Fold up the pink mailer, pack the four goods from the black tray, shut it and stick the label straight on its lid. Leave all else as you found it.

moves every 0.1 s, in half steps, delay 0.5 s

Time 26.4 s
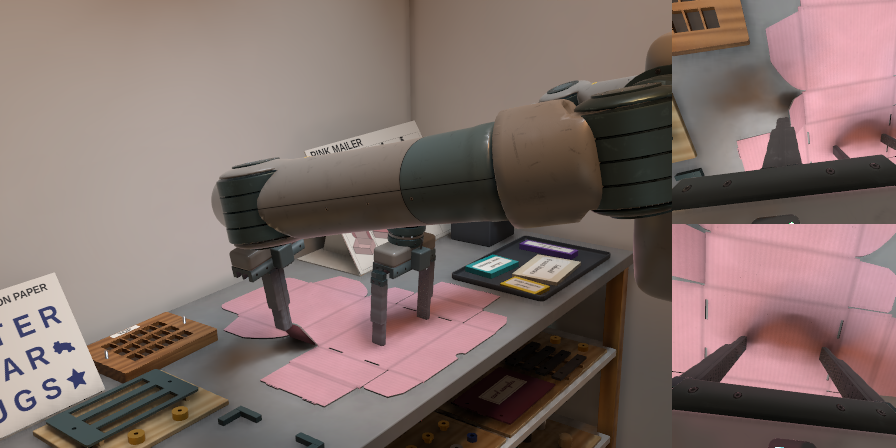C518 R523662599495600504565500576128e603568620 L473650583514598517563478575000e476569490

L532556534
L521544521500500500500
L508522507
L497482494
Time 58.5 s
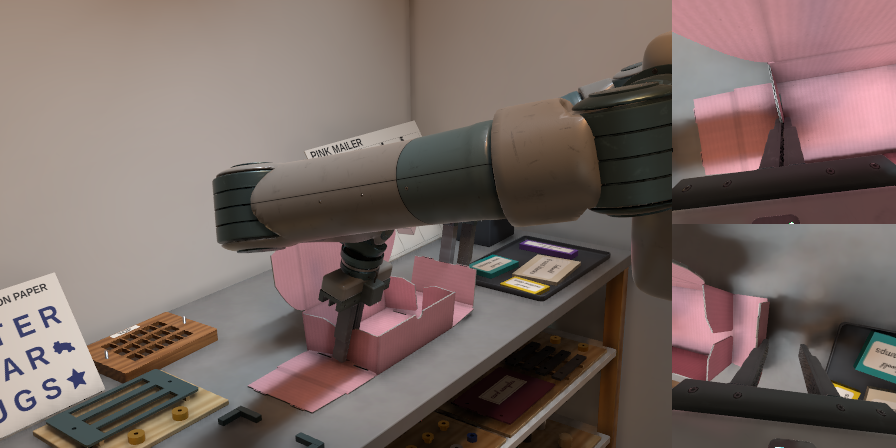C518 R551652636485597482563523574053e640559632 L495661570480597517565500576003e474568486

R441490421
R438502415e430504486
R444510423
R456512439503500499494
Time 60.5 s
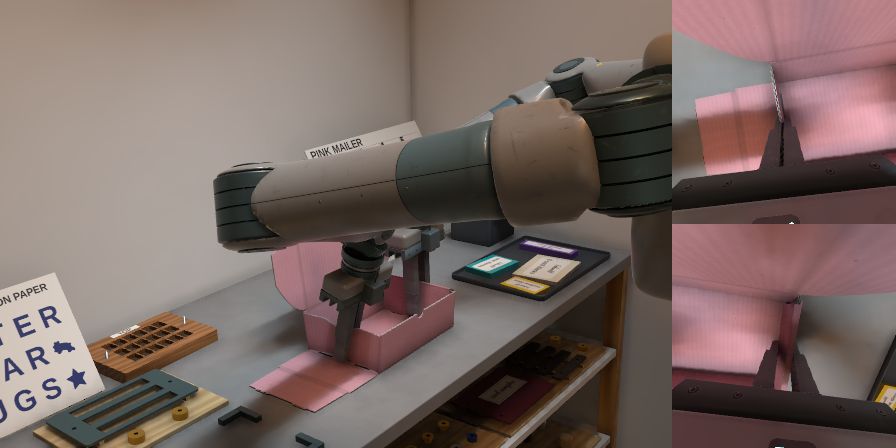C518 R532659614503600504564495577019e607558624 L495661571480597517564500577002e474568487

hold
hold
L502496501
R504510500502500497500 L502486501500500500528
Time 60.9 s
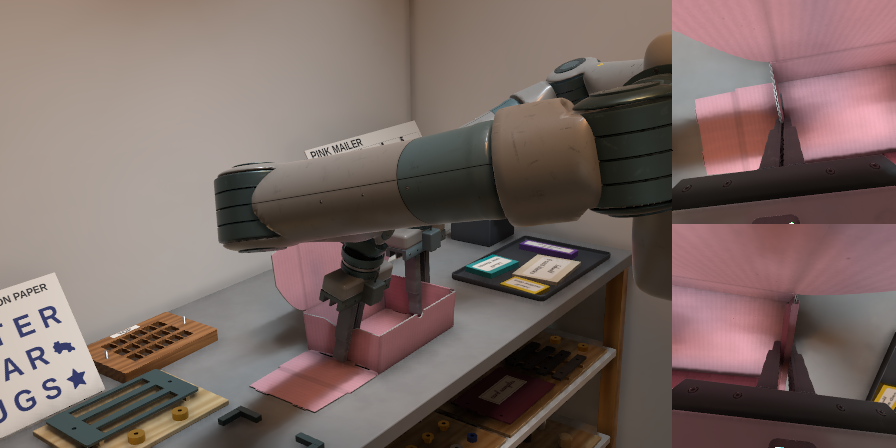C518 R533659614503600504564495577013e608558624 L495661571480597516564500577002e475568487

L510450494
L515410485
L522380478e481430489
L526374478502500501500e483426490
L543404501510508508500e494446506
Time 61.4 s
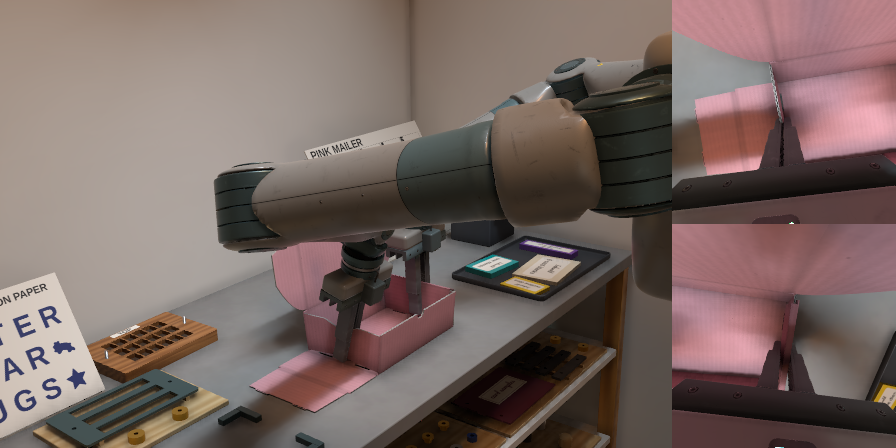C518 R533660614503600504564495576012e608558624 L495661571480597516564500577008e475568487

L563442531521516516500e511476529
L578472553527522522500
L583482565532524525470
L582484566532526525500
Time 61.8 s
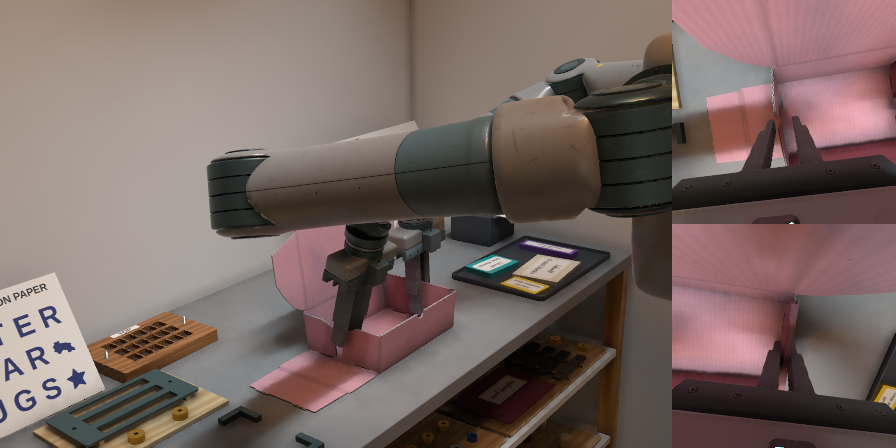C518 R533660614503600504564495577012e608558624 L498647569480597517564500577030e472559485

L579488567534526526500e538526555
R504506500504500497496 L581492568536524525500e543530558
R504506500504500497509 L587494569537522523500e548538559
R504506500 L591500571539520524500e555552561
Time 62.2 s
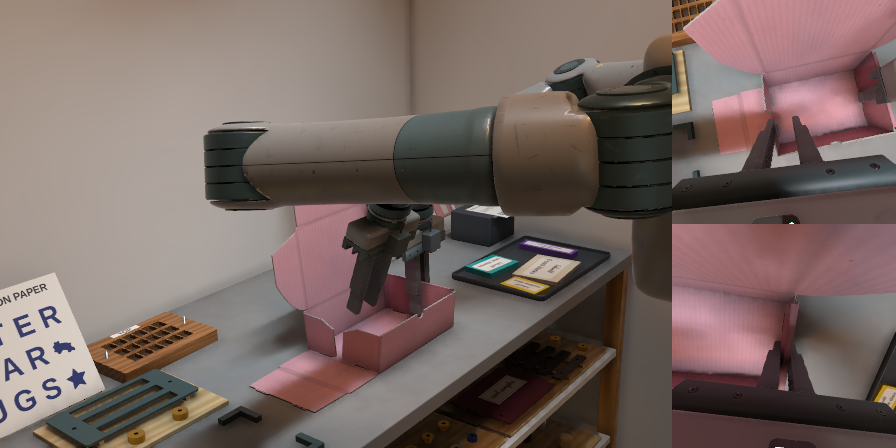C518 R533660614503600504564495577012e608558624 L508637573474592529571498571029e474556491

L591502576539518524500e563558563
L595512585538516521500e577564568
L592518590533514518500e584562567
L569524568524510511500e567550549
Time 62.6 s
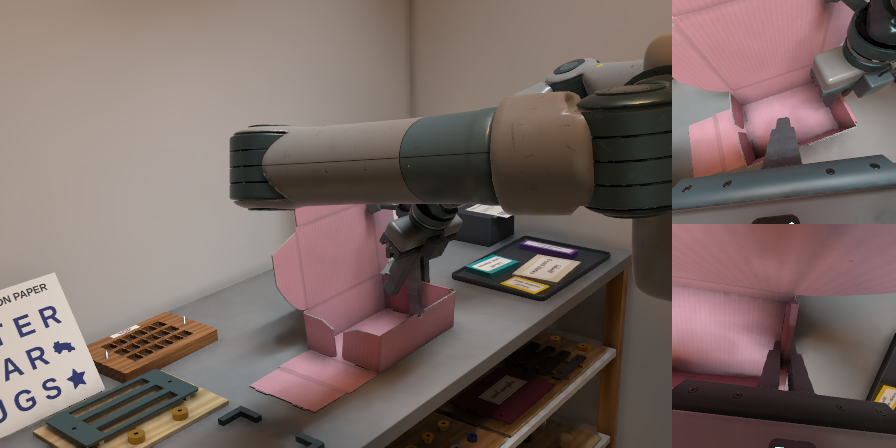C518 R533660614503600503564496577011e608559624 L521635585467580550580496559000e481561500

L539526538
L510528510
L499528497502500501500
L496528495
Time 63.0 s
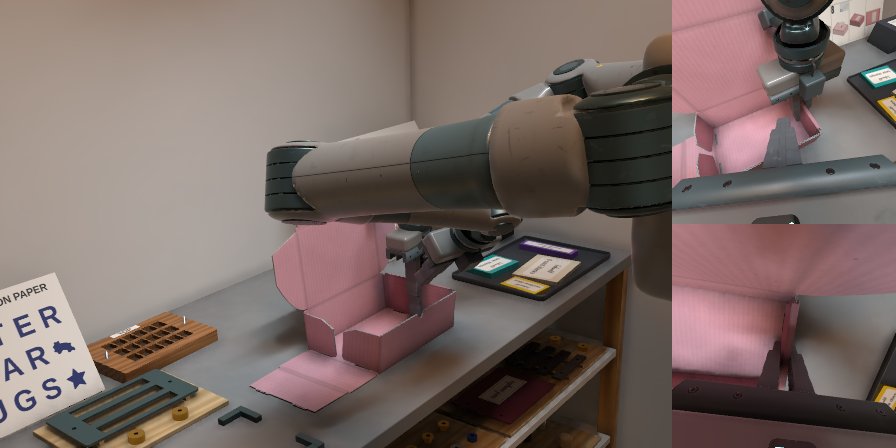C518 R533660614504600504564494577012e607559624 L536637598464563569586495550000e493570511

L497534494
L497542494e503520495
L495548493e501520494
L495550493e502516497
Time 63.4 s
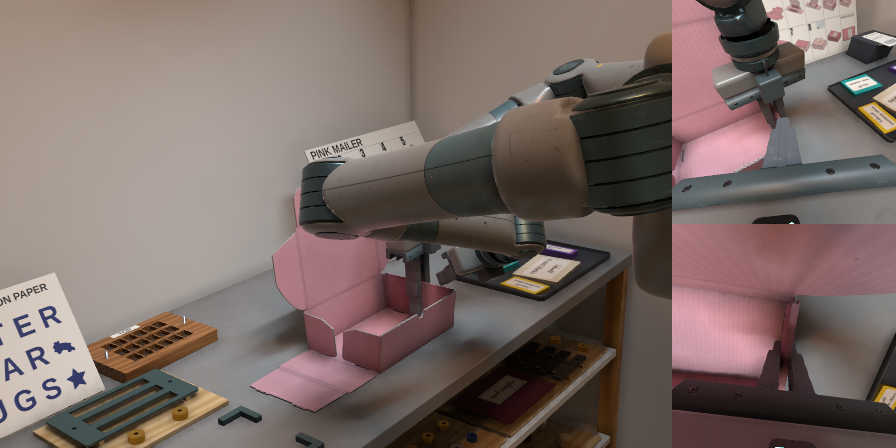C518 R533660614504600505564494577012e607558624 L542641605464556575588495547000e498576514

hold
hold
hold
hold
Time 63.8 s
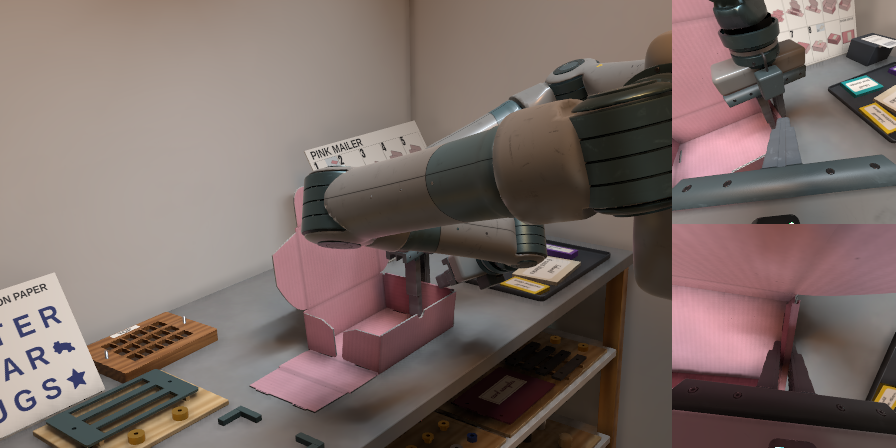C518 R533660614504600505564494577012e607559624 L542642605463552577588494547000e499578514

L500524500
R503502499501500498500 L498502499487500495500
R501502498497500501500 L476478477478496490500e469454490
R501502498496500503494 L448456450471494486500e441428470
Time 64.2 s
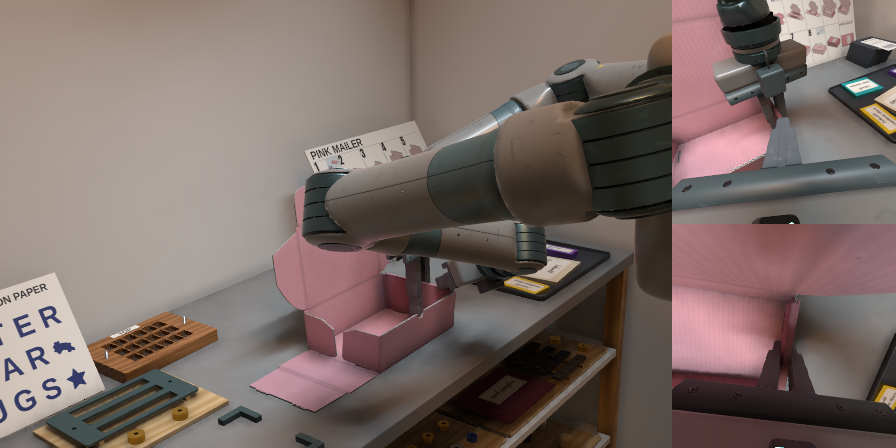C518 R533661614504600505564494577012e607559624 L542642605462551577588494547000e498578514

R503502499496500503494 L420448421466488483500e421414449
R504502500500502500495 L410454406463486480500e414418432
R504500497504502497495 L405472404461484476500e419430423
L402486404459484475500e426434420
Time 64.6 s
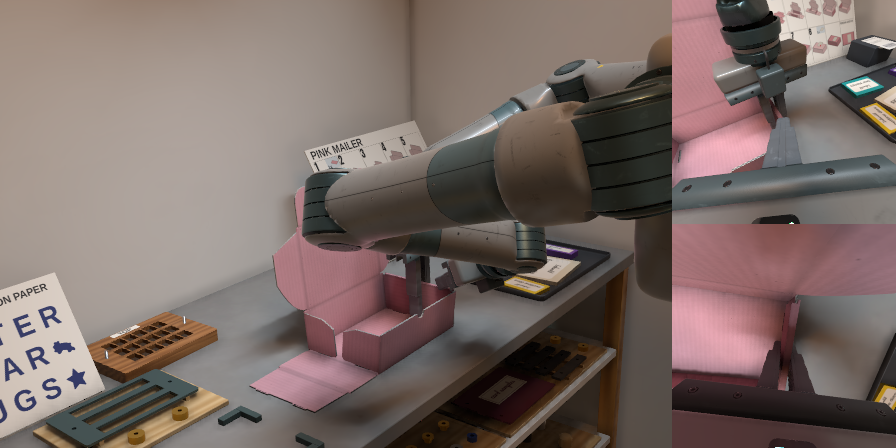C518 R533661614503600505564494577012e608559624 L542642605463553576588494547000e498577514

L403494407460484473500e435440420
L405498408460482473500e440448419
L407504412461482471500
L410506415461482471500
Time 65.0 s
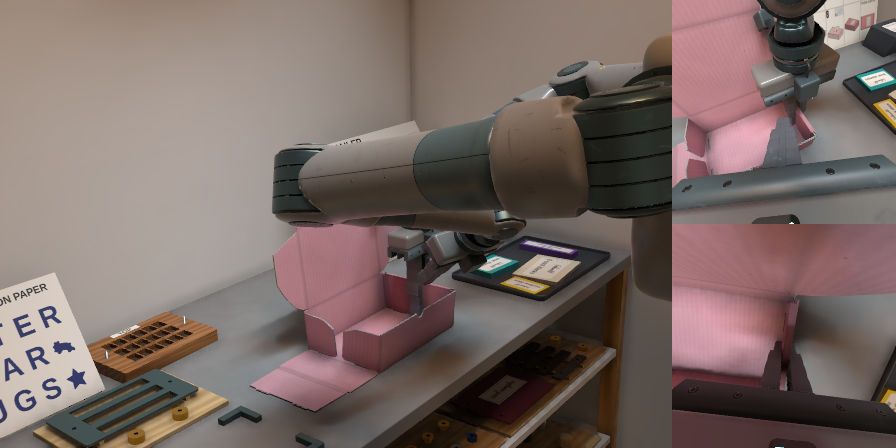C518 R533661614501600501564499577009e610559625 L530635594465570563585495553000e485564504

L412512415461482471500
L414514416463482472500
L410514415463482472500e476488445
L408514414463482472500e477490446
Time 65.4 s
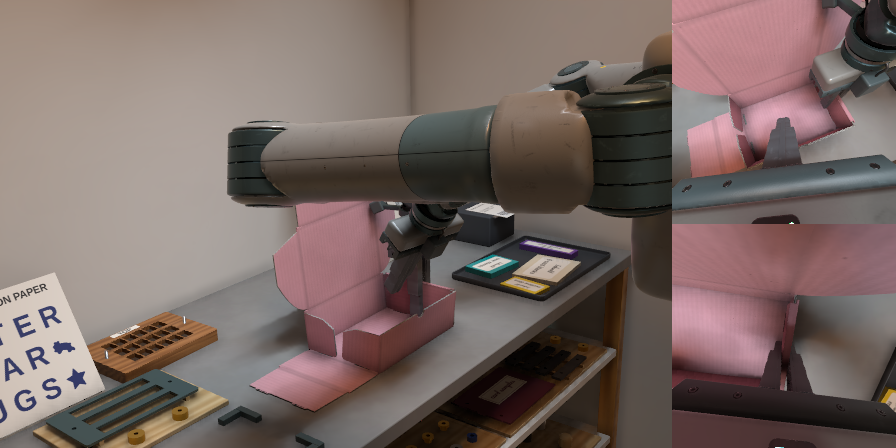C518 R533661614501600501564499577009e610559625 L514635579471586542579496562000e474555491

L405520412468484475500e480502445
L405532408472488480500e481512444
L407544407482492488500e481522435
L413558410489494491500e483528431
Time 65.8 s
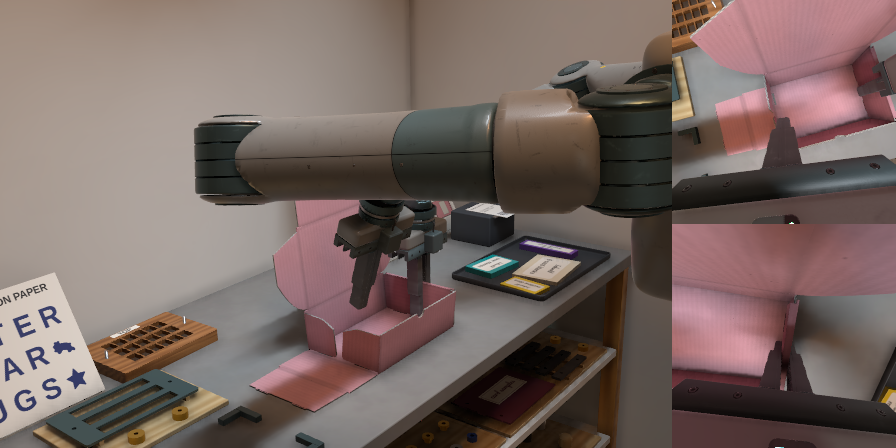C518 R533661614501600501564499577009e610559625 L499637566483597520571498570000e469552479

L422574418
L435584427
L457566451
L478536474
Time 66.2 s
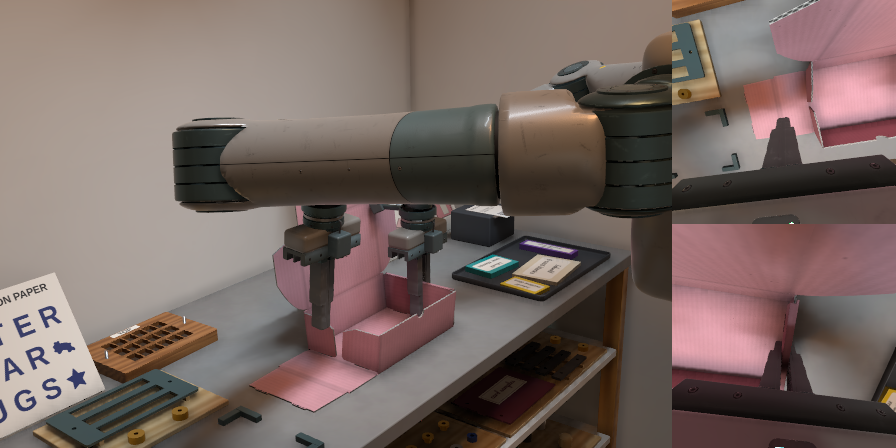C518 R533661614501600501564499577009e610559625 L484641551496600501565502576000e465553469

hold
L500502496499500502500
hold
hold
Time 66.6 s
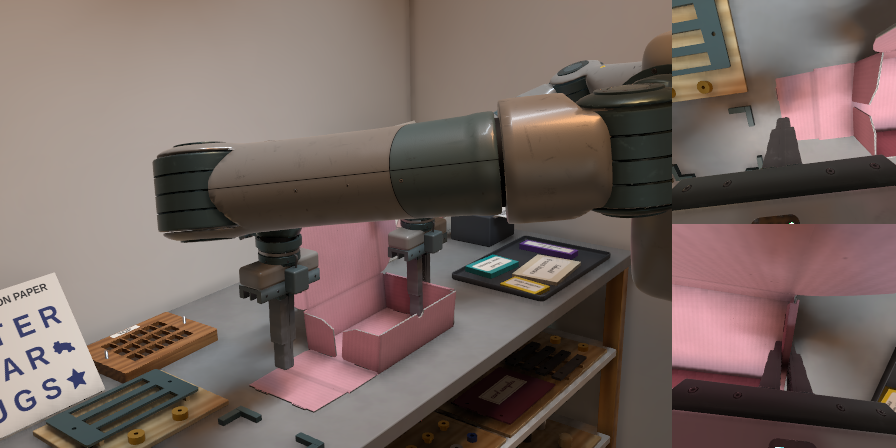C518 R533661614501600501564499577009e610559625 L471653538499600498564503577000e463559459

L495522502
L487542502
L490548501
L494534503
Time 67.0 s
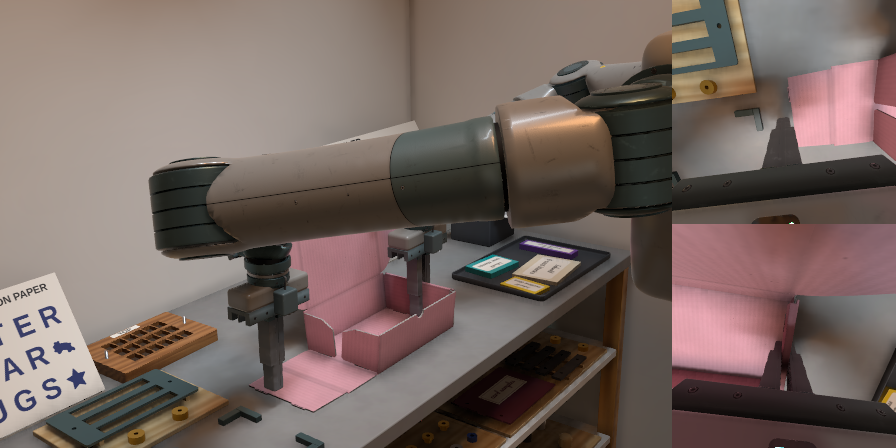C518 R533661614501600501564499577009e610559625 L469656536498600497564503577000e463560458

L503516506
L507506508
L510500510
L511498513
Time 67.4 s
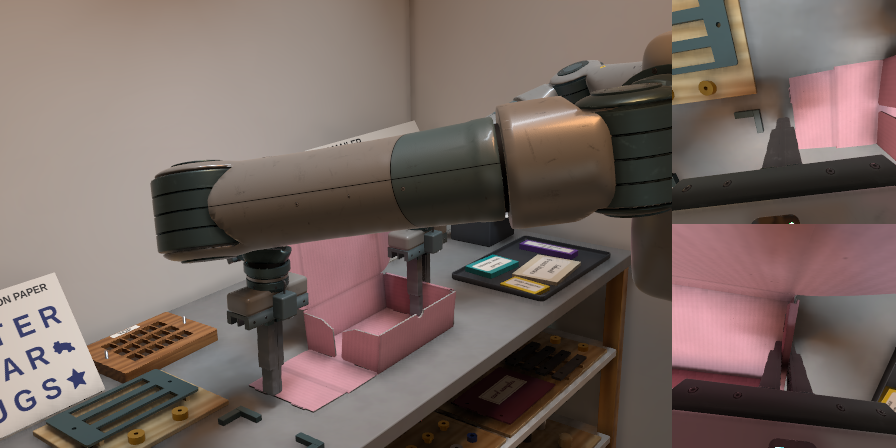C518 R533661614501600501564499577009e610559625 L468660536498600497564503577000e464563459

L509490512
L509478509e500488512
L506464506504500497500e496480503
L508456507507500495500
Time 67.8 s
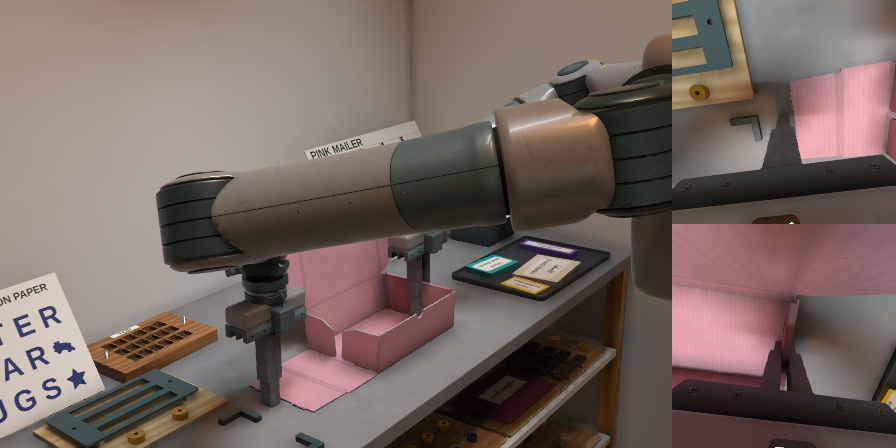C518 R533661614501600501564499577009e610559625 L468663537498600497564504577000e464564460

L512454511512500491500
L517452519517500486500
L527454526525500480500
L532460536530500475500
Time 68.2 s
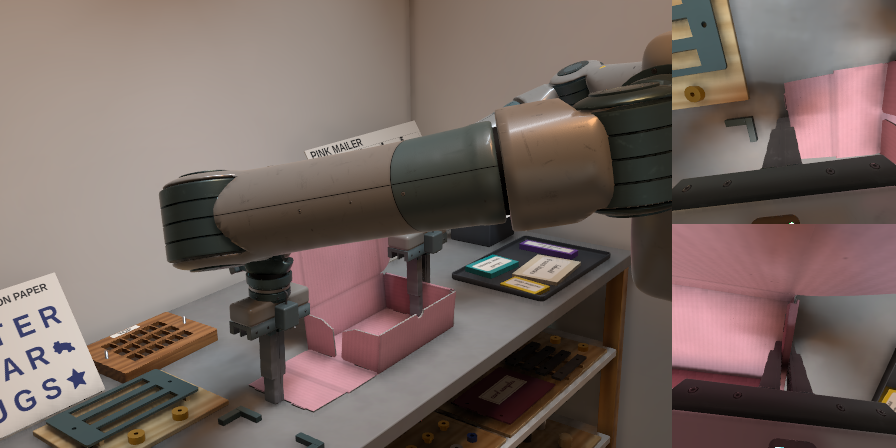C518 R533661614501600501564499577009e610559625 L469662539498600497564504577000e464563461

L545484550529500477500
L552510559521500482500
L538538539
L516558513506500494540e508536511
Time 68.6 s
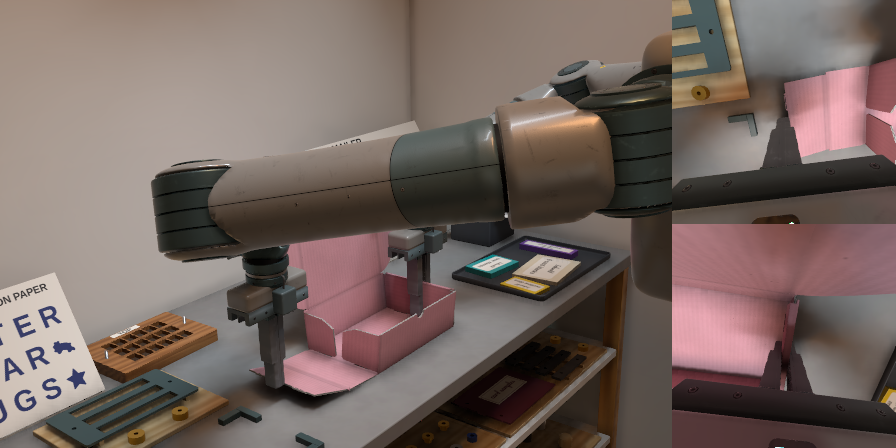C518 R533661614501600501564499577009e610559625 L470654541503600503564495577000e463560457

L489540491503500499540
L489516487503500499538
L498502495
L504496500
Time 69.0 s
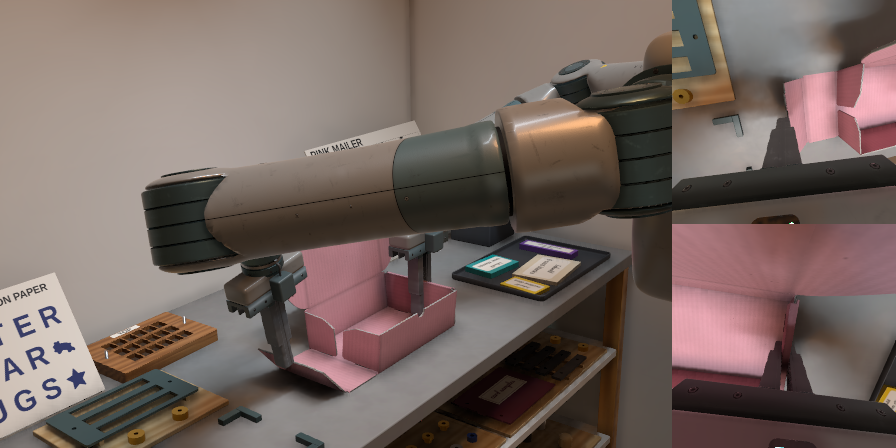C518 R533660614501600502565498576009e610559625 L476651547514597517562478575000e463564455

L510480506
R501502498 L518460512
L529444523
L539440533
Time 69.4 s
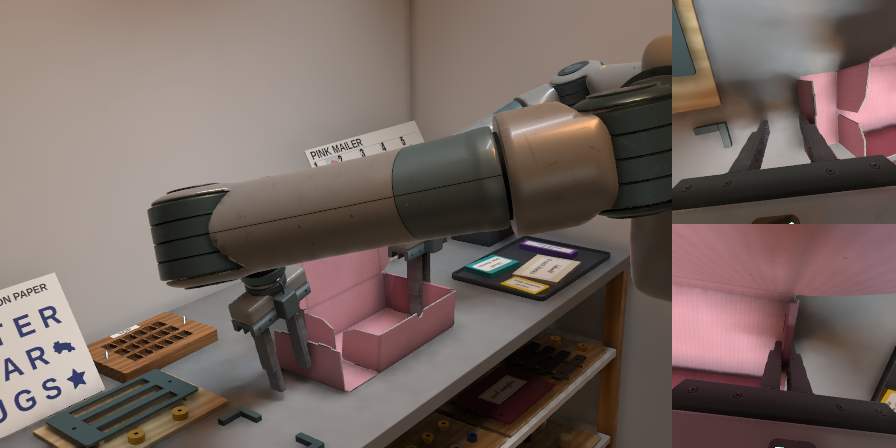C518 R533661615501600501564499577009e610559625 L475658548516597519562476575053e463566453

L547444547
L554450555
L557462562e513484571
L561474564
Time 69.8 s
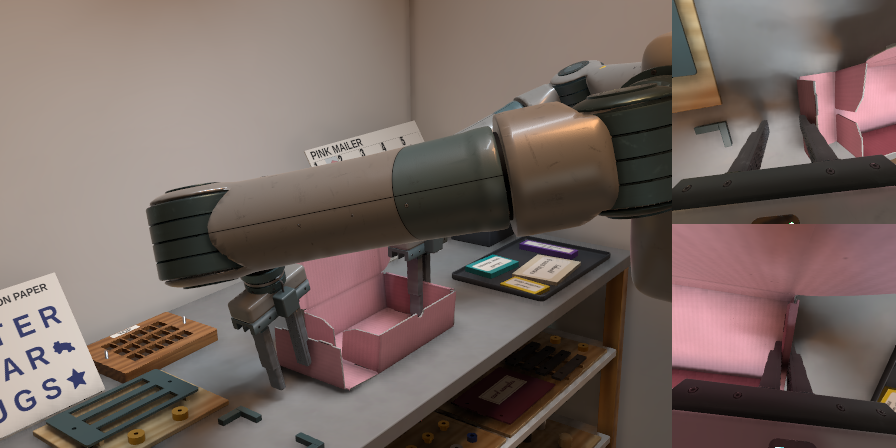C518 R533661614501600501564499577009e610559625 L476654549516597519562476575053e463564454

L565490568
L568500570500500500504
L562508565
L551512552497502501491
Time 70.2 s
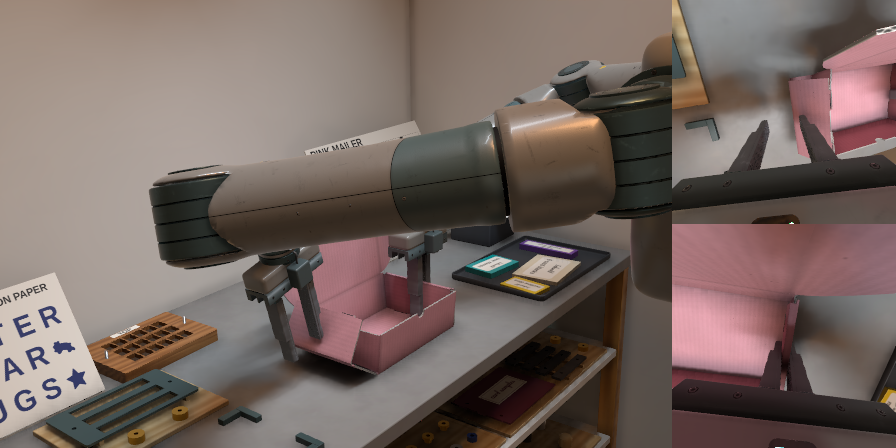C518 R533661614501600501564499577009e610559625 L483646556515597519562475575053e464561462

L532524534489502508500
L516534520480502516495e537498585
L502544508475500520500e538494583
L497548501477500521497e537500573
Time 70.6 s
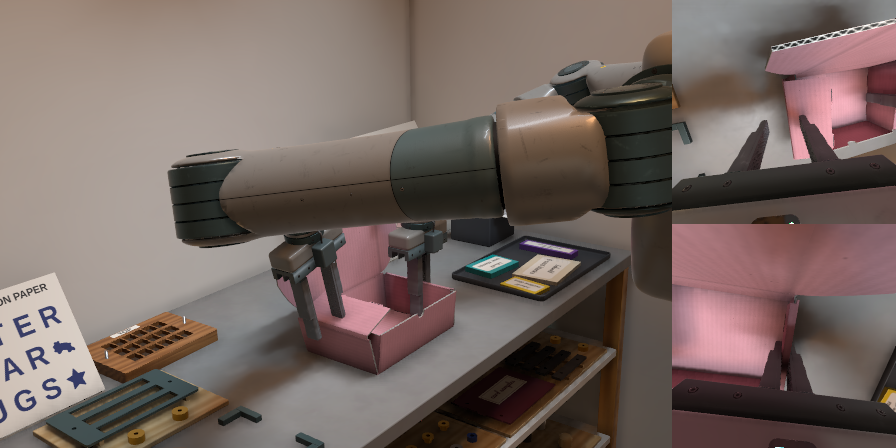C518 R533661614501600501564499577009e610559625 L493644568516597519561475575058e467561474

L494550494480500519500
L493548492485500515491
L493544487487500511500
L492542486488500509491
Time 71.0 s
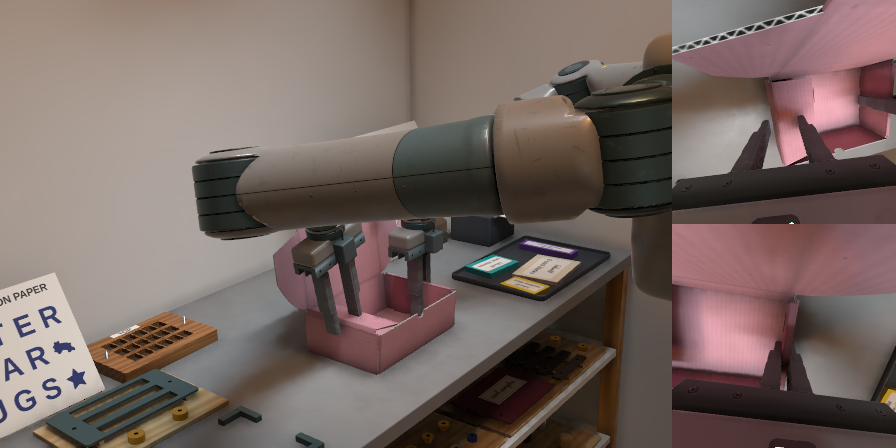C518 R533661614501600501564499577009e610559625 L498648573511599512563483576050e472561486

L490530485490500510500
R500500500504500497500 L487526482491500509489
R496494500501500498500 L487518482
R490482497499500502521 L492514486495500504490
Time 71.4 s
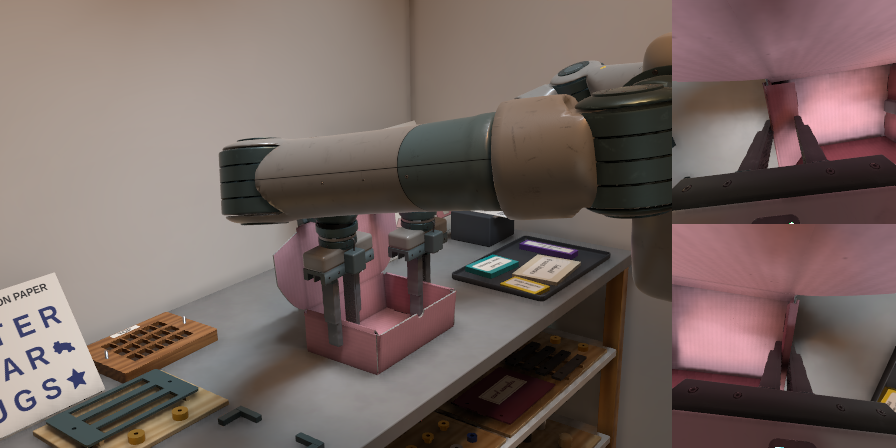C518 R533661614501600501564499577009e610559625 L497656573502600502564498577037e477563493

R489448496 L493510487496500503493
R490410497499500502500e497452505 L498508492
R496382500e502432508
R498376499502498501500
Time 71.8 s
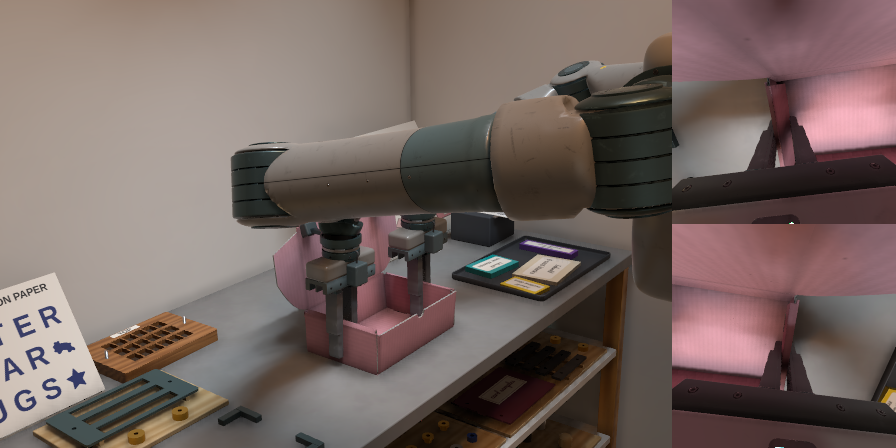C518 R533661614501600501564499577009e610560625 L495660571497600497564504577018e478564495

R495406481508494511500
R488442459512490523500
R482472442518486533500
R478484433521484537470
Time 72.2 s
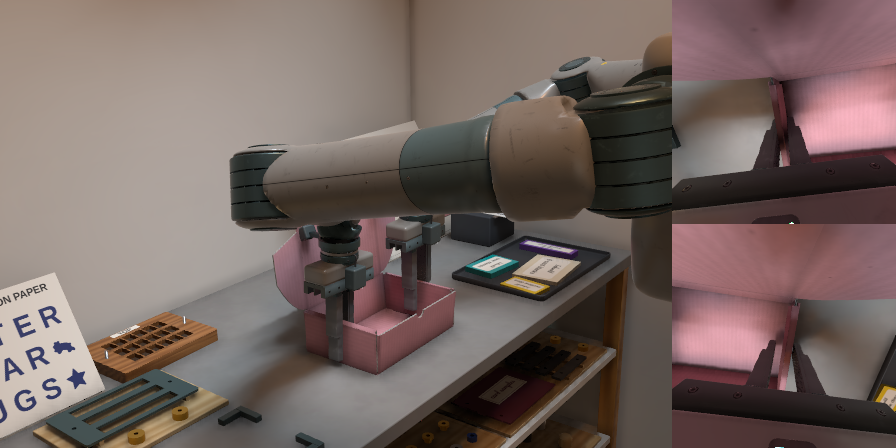C518 R531652614500600500564500577030e611553626 L495661571497600496564505577012e478564495

R475488429522484539500
R472488427520484538500e508514502
R474486428520484538500e504520500
R474484428520482538500e498526499
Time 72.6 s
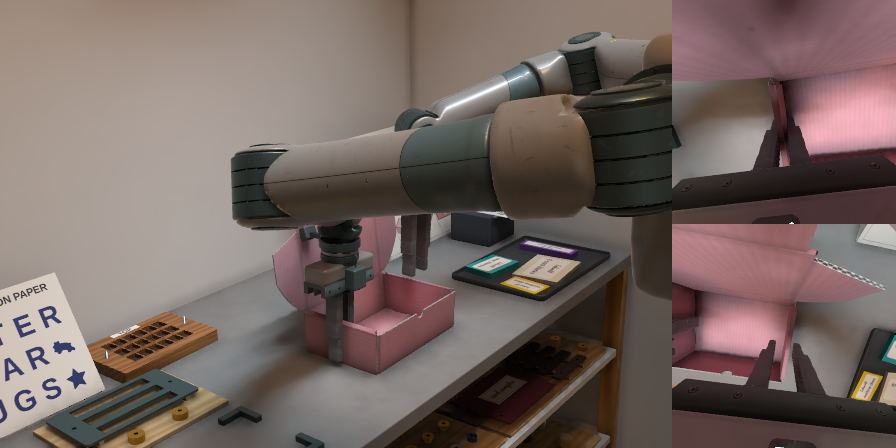C518 R530638611492600505561501579030e615546628 L495661570497600496564505577012e478565495

R474486428522482539500e497536498
R471490424521484541500e491552495
R466492421519484540500e480564487
R460498416518484542500e472578480
